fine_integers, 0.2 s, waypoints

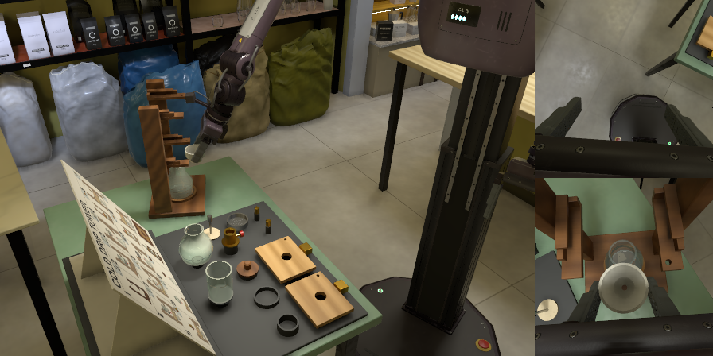R 346 -632 149, 35 -36 -87, -71 -70 0, 57. L 254 198 255, 34 -1 -94, 0 -100 1, 110. Base. Camera 1144 289 866, -64 -53 -56, -63 77 0
34577,-63211,14919,26348,-10958,7063,5667,25437,19798,25516,30874,-38,5434,11000,0,0,0

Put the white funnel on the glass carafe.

35457,-63955,14891,26351,-10964,7068,5105,25432,19821,25519,30863,-37,5447,11000,18,-11,1
